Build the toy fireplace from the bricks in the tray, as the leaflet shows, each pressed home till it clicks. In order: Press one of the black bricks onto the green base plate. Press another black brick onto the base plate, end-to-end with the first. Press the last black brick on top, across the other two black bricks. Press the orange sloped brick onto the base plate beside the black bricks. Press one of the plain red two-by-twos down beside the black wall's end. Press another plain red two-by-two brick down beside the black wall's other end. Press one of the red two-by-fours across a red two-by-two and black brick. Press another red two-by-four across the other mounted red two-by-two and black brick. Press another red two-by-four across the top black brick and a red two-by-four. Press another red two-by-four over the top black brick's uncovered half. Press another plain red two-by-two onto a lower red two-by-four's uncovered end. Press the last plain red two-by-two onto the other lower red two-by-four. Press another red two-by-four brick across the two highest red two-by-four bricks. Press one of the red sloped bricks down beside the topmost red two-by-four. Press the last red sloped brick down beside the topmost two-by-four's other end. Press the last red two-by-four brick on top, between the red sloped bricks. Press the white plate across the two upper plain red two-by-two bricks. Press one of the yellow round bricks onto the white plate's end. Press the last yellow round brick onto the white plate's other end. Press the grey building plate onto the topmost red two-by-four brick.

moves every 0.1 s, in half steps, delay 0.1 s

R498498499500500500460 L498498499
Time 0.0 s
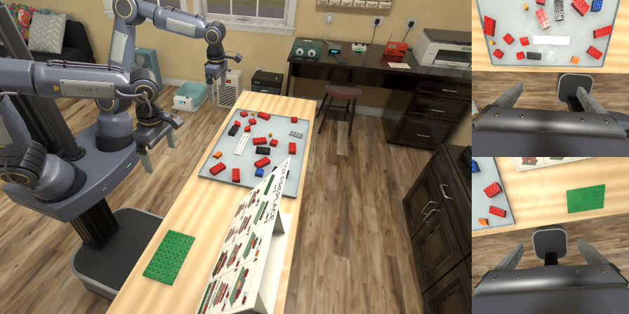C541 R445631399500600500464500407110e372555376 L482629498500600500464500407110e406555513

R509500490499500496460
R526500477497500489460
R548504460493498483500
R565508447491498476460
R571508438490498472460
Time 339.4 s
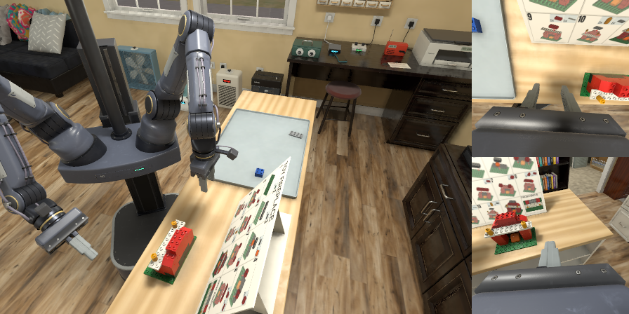C541 R410661336574553459452500413000e344565398 L480660401500600499464499407043e470558465

L556498582502504501500
L556496582
L558498578501502498500
L559504575501502498500
L565506574
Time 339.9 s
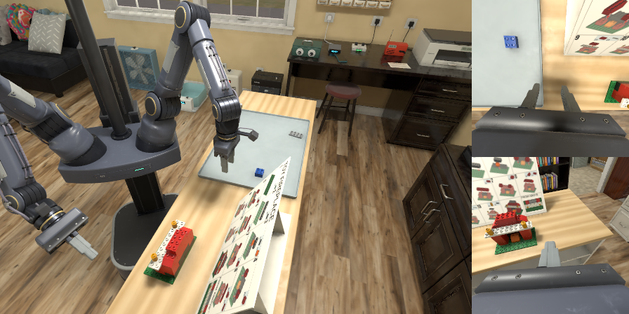C541 R410661336574553459452500413000e344565398 L496660423500600500462500407043e466555478

L566506572500502500500
L568508573500504500500
L566510572
L567512575
L565512574501502498500
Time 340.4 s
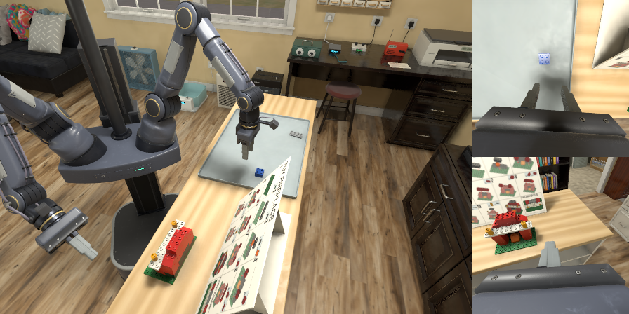C541 R410661336574553459451500413000e344565398 L514662442500600500460499408043e466555482

L565510574501504498500e525512506
L563508574
L564508576500502500500
L565508574
L564508576501502498500
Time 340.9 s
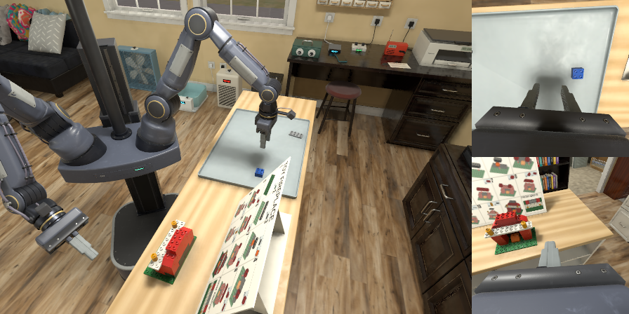C541 R410661336574553459451500413000e344565398 L532666463499600499458499409043e473558483

L564508576501502498500
L563508574501502498500
L565508574500502500500
L566508571500504500500
L566508571
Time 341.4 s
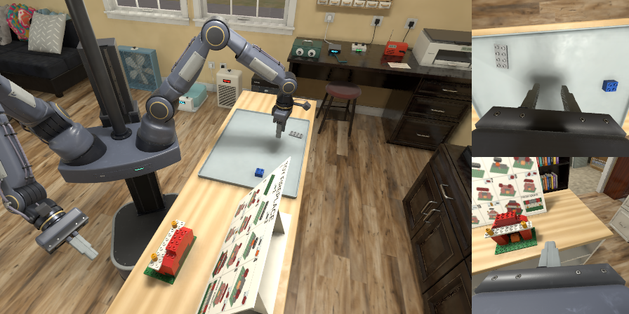C541 R410661336574553459451500413000e344565398 L551668483499600499456499410043e484566485

L568508573501502498500
L566510571501502498500
L565512574501502498500
L557518568501502498500
L539534550
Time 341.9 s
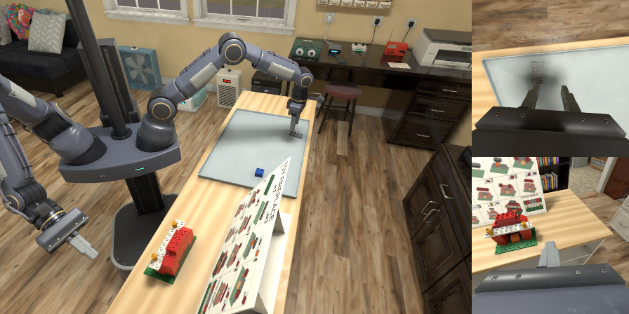C541 R410661336574553459452500413000e344565398 L569672503500600500454500411043e496581491

L521550527
L507548512
L499534504
L498514501
hold
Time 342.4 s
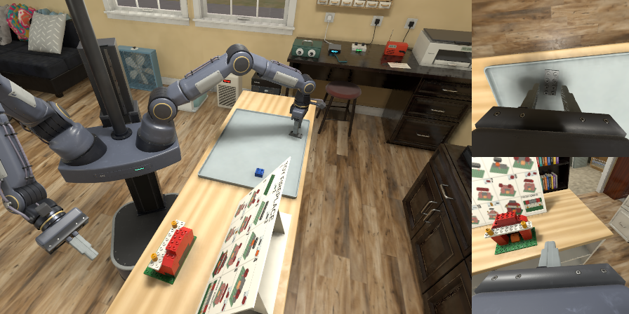C541 R410661336574553459451500413000e344565398 L573683508500600500453500412043e503592494

hold
L498504501500502500500
L498512501500504500500
L498518501
L498518501
L498516501
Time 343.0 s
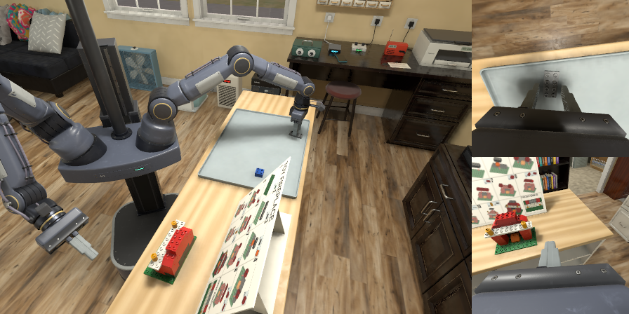C541 R410661336574553459451500413000e344565398 L573685508500600500452500412043e504593494

L498512501
L498506501
L498502501
L498500499
hold
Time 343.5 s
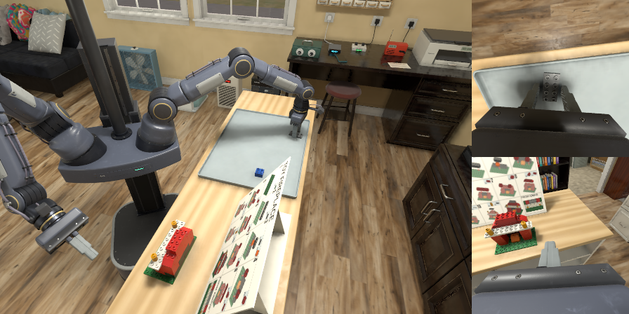C541 R410661336574553459451500413000e344565398 L573689508500600500452500412043e504595494

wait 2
L498498501500500500460
L498498501500500500460
L498498501500500500460
hold
L498498501500500500460
hold
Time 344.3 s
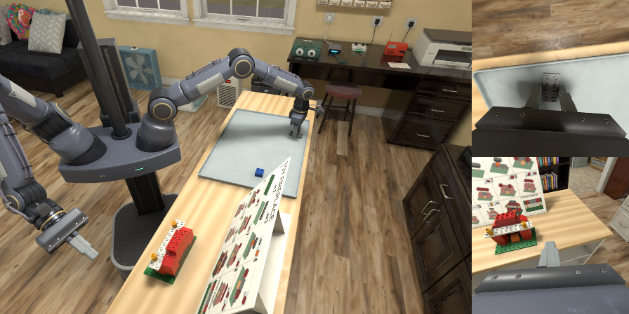C541 R410661336574553459451500413000e344565398 L573689508500600500452500412031e504595494

hold
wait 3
L499474504
L498446501
L490422493500502500500e477458501
L481418480500504500500
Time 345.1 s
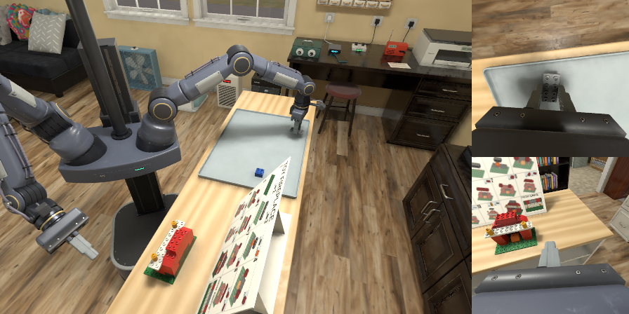C541 R410661336574553459451500413000e344565398 L573681508500600500452500412031e503592494

L462438459500512500500
L442466436500520500500
L431482426500522500500
L427482423500520500500
L427484425499520502500
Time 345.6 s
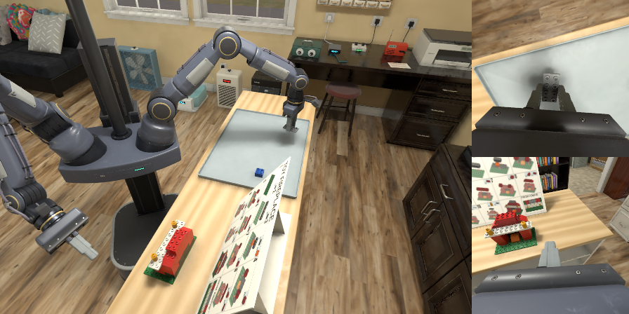C541 R410661336574553459451500413000e344565398 L560670493501600501440501420031e492575490

L429482426498520501500
L429482430499520502500
L429482430500522500500
L430482428500522500500
L429484430499520502500
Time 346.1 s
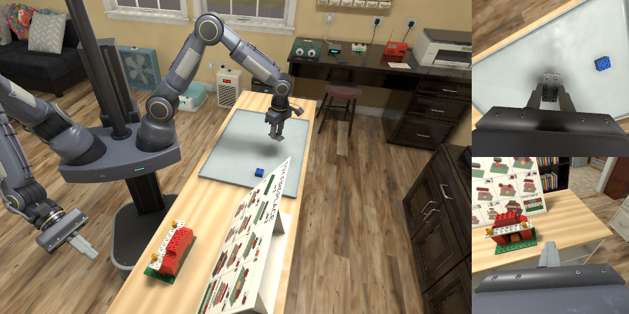C541 R410661336574553459451500413000e344565398 L541665473501600500425501434031e479563485

L430486428499520502500
L429486426500520500500
L429484426500520500500
L428482428500522500500
L430484428499522502500
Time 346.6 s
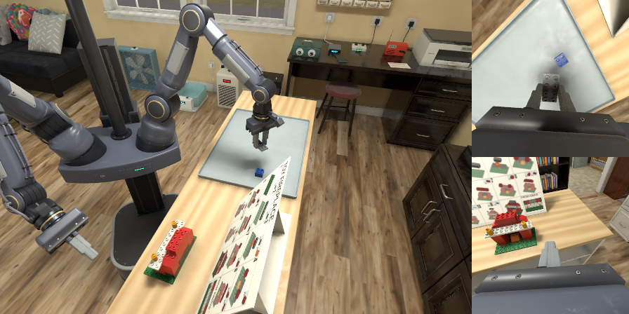C541 R410661336574553459451500413000e344565398 L523662452500600500414501450031e469556484

L432488427498520501500
L431490426498520499500
L430488428500520500500
L431486426499522502500
L432486427499522502500
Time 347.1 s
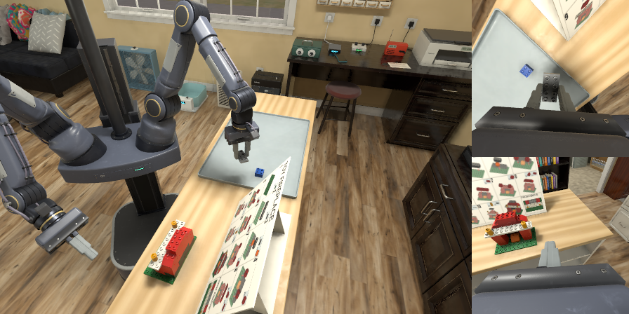C541 R410661336574553459451500413000e344565398 L504659432500600500405500467031e465554483

L434488423500522500500
L437492420500520500500
L446494416500520500500e533520462
L452494410498522499500e538524451
L453494408498522501500
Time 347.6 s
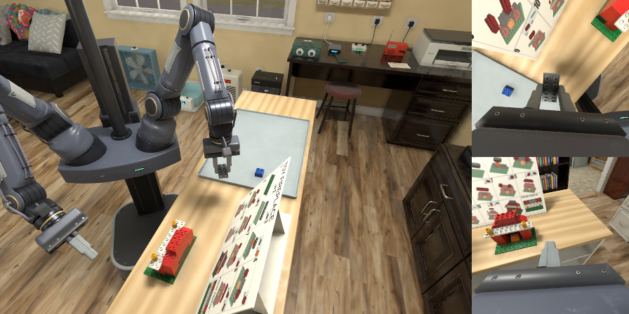C541 R410661336574553459451500413000e344565398 L488656410500600501401500487031e470557476

L450494409499520502500
L450494409500520500500
L450494409498520499500
L451494408498522499500
L453492408498522499500
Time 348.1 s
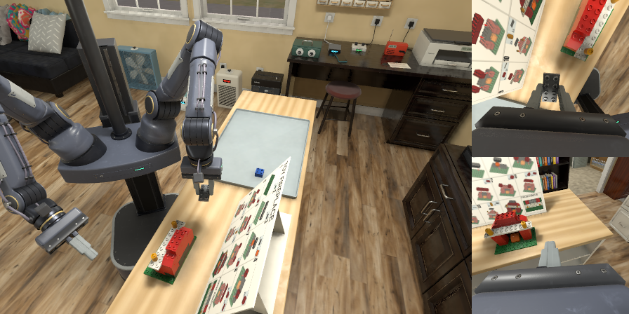C541 R410661336574553459451500413000e344564398 L475655384500600500400500507031e477564458

L453492408500522500500
L454492413500520500500
L454494411498520499500
L456498413498520499500
L466520439498514499500
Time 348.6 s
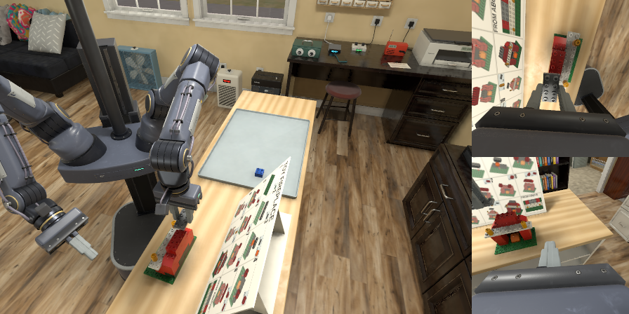C541 R410661336574553459451500413000e344564398 L463654359500600500404500527031e475574436

L479540466498508499500
L491542489498504499500
L498532499
L499516502
hold
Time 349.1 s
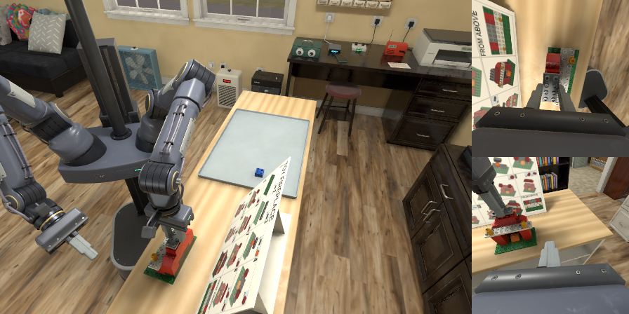C541 R410661336574553459451500413000e344564398 L459663352500600500405500532031e472581426

hold
L498502501
L498504501e506510495
L497502503
hold
hold
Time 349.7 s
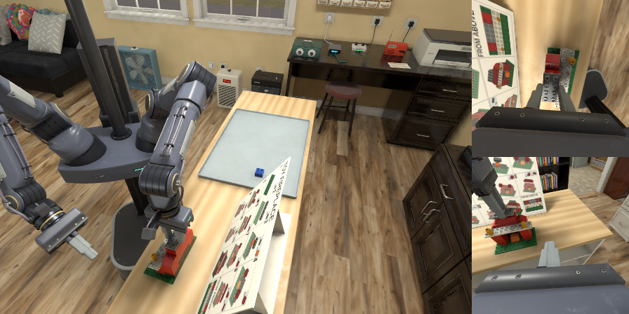C541 R410661336574553459451500413000e344564398 L459663352500600500405500532031e473582426

hold
hold
L500500500
hold
L499502502
L499504504
L499506502
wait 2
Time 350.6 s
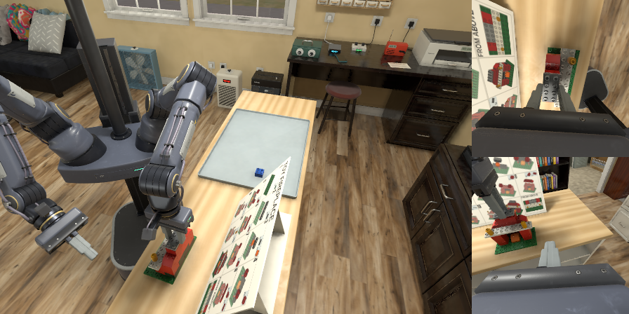C541 R410661336574553459451500413000e344564398 L459664352500600500405500532031e473582426

L499510502
L499512502
L499514502
L499516502
L499520502
L499522502
L499524502
L499526502
L499530502
L499530502
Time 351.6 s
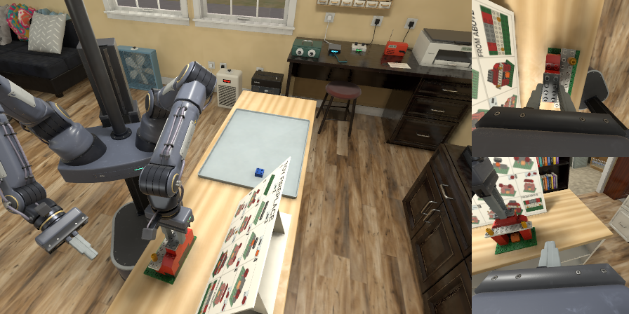C541 R410661336574553459451500413000e344565398 L459664352500600499405501532031e473582425

L499526504
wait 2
L499516504
L499510504
L499504504
L499500504
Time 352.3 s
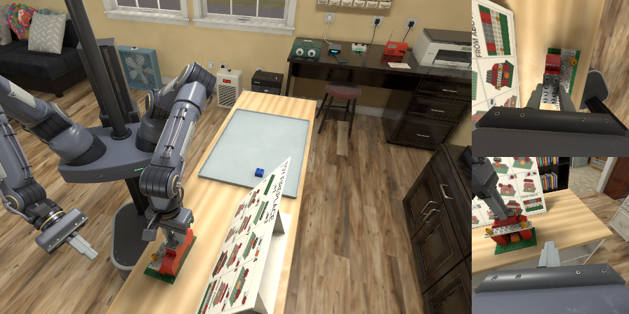C541 R410661336574553459451500413000e344565398 L459665352500600499405501532031e473582425

L497498503
hold
hold
L499498504
hold
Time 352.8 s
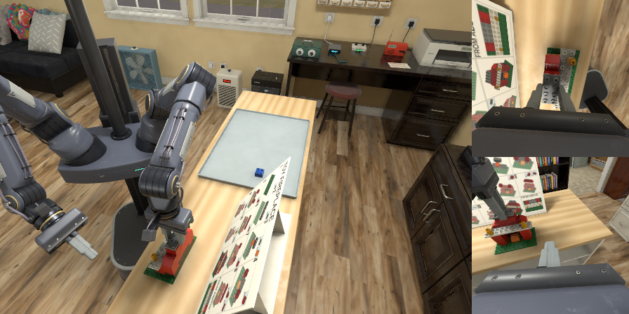C541 R410661336574553459451500413000e344564398 L459665352500600500405500532031e473582425

hold
L499498502
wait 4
L501500502
hold
L499502502
L500502500
hold
L499502502
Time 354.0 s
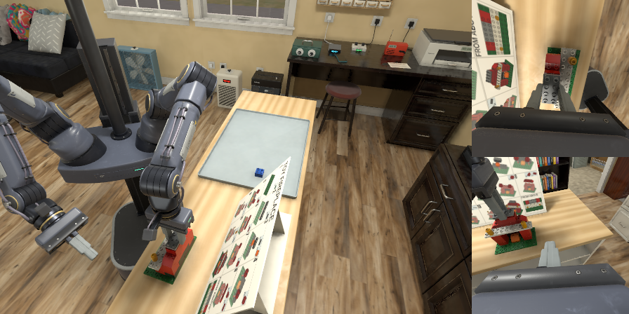C541 R410661336574553459451500413000e344564398 L459665352500600500405500532031e473582426

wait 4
L499500504
hold
hold
L497500503
hold
hold
L499500502
hold
hold
hold
L499498502
hold
hold
L499498502500500500514
L499498502500500500505
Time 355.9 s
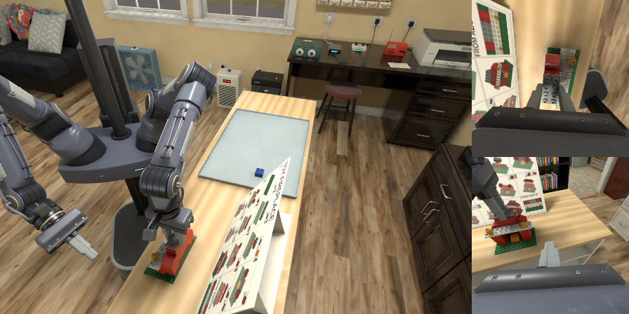C541 R410661336574553459451500413000e344564398 L459665352500600500405500532031e473582426

hold
hold
hold
hold
hold
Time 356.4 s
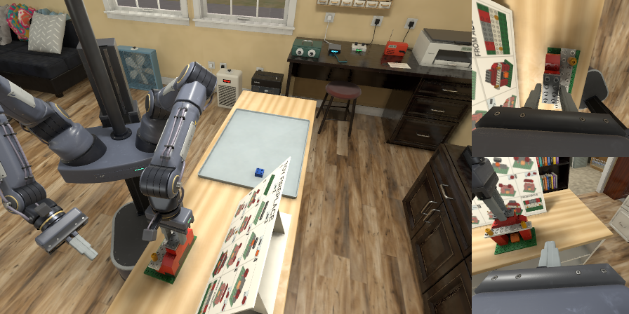C541 R410661336574553459451500413000e344564398 L459665352500600500405500532036e473582426

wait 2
L499496502
L499492502
L498492501
L497494503
hold
L499498502
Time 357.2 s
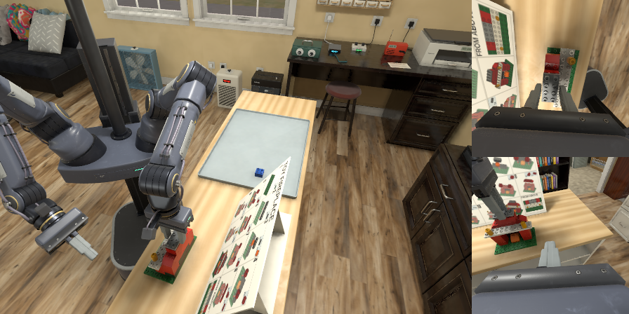C541 R410661336574553459451500413000e344564398 L459664352500600500405500532036e473582426

hold
L499498502
hold
hold
L499498502500500500464
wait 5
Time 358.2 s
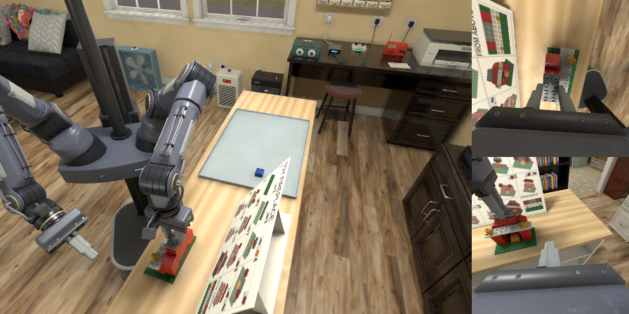C541 R410661336574553459451500413000e344564398 L459664352500600500405500532031e473582426

hold
hold
L499502502
hold
L499506502
L499508502
L499512502
L500514500
L499516502
L499518502
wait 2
L499518502
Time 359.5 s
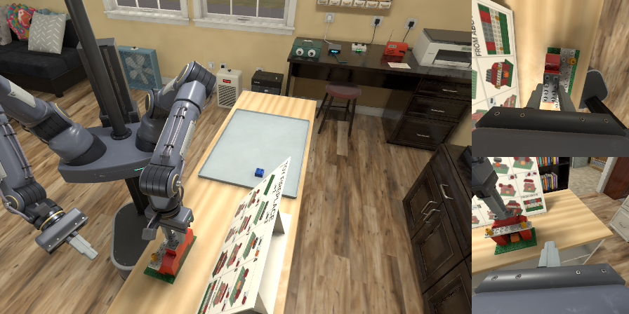C541 R410661336574553459451500413000e344565398 L459664352500600500405500532031e473582426

L499520502
L500522500
L500524500
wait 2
L499516502
L499510502
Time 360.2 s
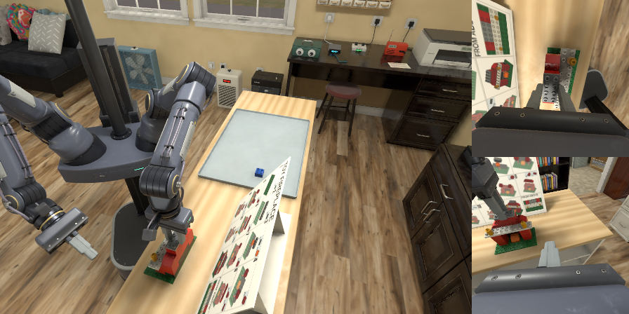C541 R410661336574553459451500413000e344565398 L459665352500600500405500532031e473582425

L499506502
L499500502
L499496502
L499494504
hold
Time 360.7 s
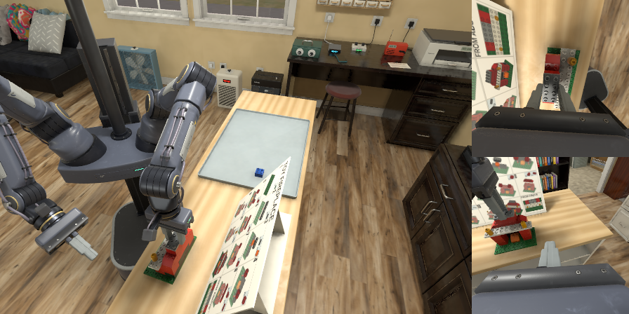C541 R410661336574553459451500413000e344565398 L459665352500600500405500532031e473582426

L498494501
hold
hold
L499500502
hold
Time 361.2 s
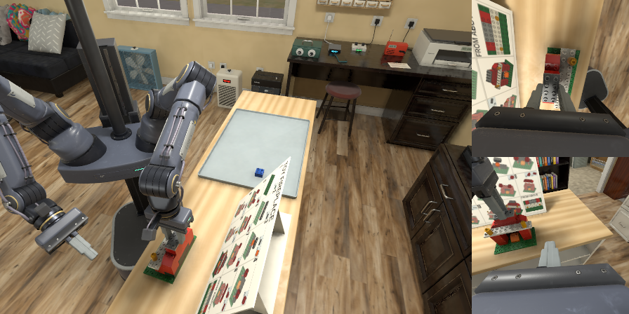C541 R410661336574553459451500413000e344564398 L459664352500600500405500532031e473582426

L499500502
hold
hold
hold
L499498502500500500515
L499498502500500500514
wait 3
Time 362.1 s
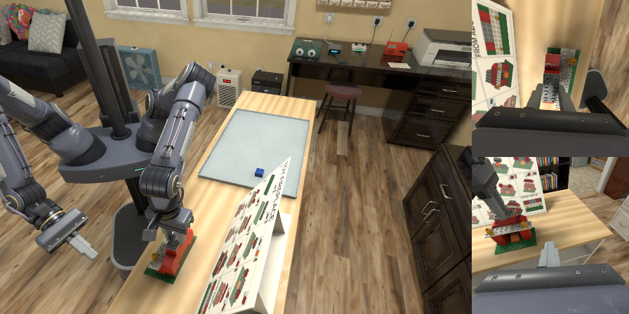C541 R410661336574553459451500413000e344564398 L459665352500600500405500532036e473582426

hold
hold
hold
R499498502500500500540 L499476504500500500532
R499498502500500500540 L500452506
R499498502500500500540 L494432519
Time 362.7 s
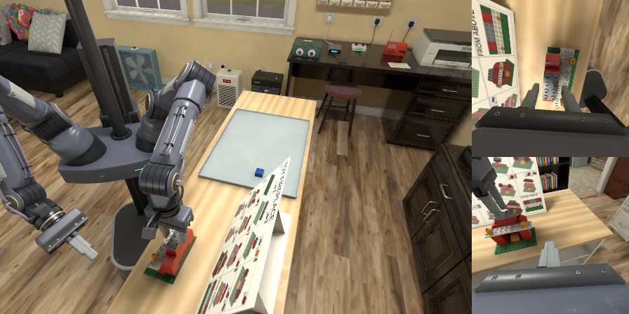C541 R410661336574553459451500413000e344564398 L459661352500600500405500532047e473581426

R499498502500500500540 L486426538
R499498504500500500540 L478442564e504456556
R499498504500500500540 L474466584
R499500502500500500536 L474478597
L473480594
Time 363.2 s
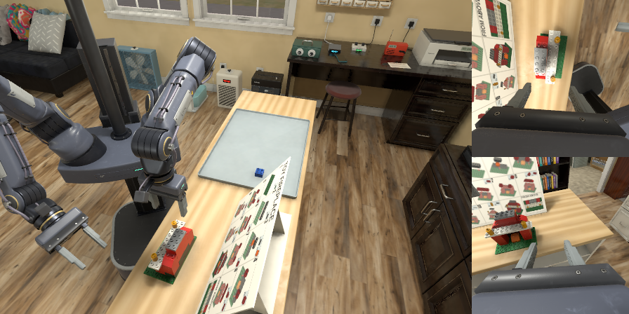C541 R410660336574553459452500413062e344564398 L454647367500600500405500532077e472570439

L474482584
L476486570
L482488551
L489492534
L495496517
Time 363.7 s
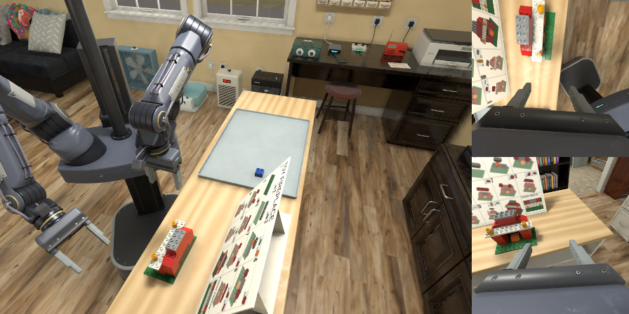C541 R410661336574553459452500413077e344565398 L449644386500600500405500532077e470560456

hold
hold
hold
hold
hold
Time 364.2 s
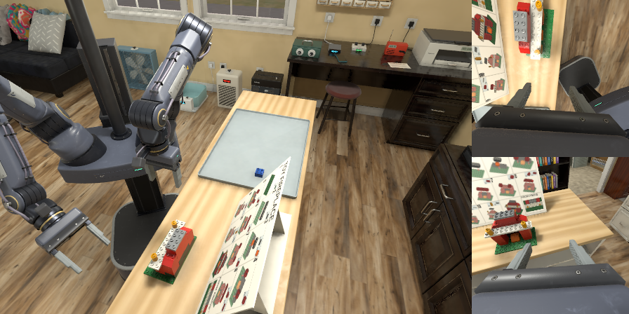C541 R410661336574553459452500413077e344565398 L448643387500600500405500532077e469559458

hold
hold
hold
hold
hold
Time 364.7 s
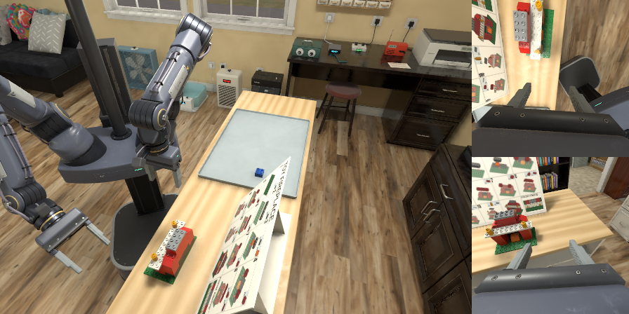C541 R410661336574553459452500413077e344565398 L448643387500600500405500532077e469559458

done
